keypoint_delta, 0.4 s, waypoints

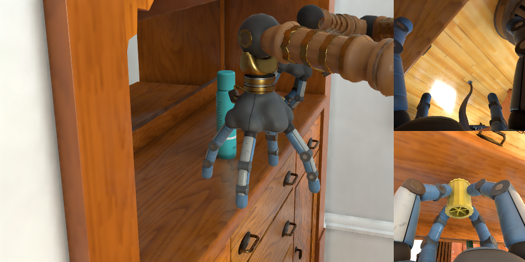R 243 485 1764, -34 94 2, -70 -24 -67, 44, tips 0 -33 178, 32 0 179, 0 31 178, -32 -1 178. L 113 445 1065, 0 100 0, 38 0 93, 195, tips 0 110 179, 110 0 179, 0 -110 179, -110 0 179. Camera 563, -1 31 95, 100 2 0

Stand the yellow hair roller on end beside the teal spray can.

R476498395497497493510505522t500509496i485500493m499488495r513501494 L499501499500499501500499501
